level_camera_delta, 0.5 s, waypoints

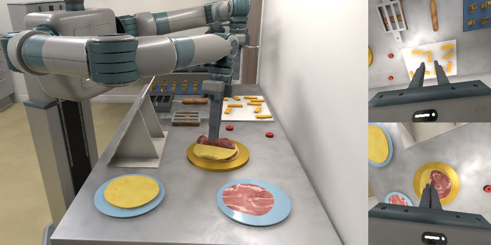R 78 410 816, -9 98 -18, 45 20 87, 3. L 200 336 1206, 0 100 0, 9 0 100, 31. Camera 478, -1 41 91, 100 2 0

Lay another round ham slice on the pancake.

R494513488489500505502 L500500500
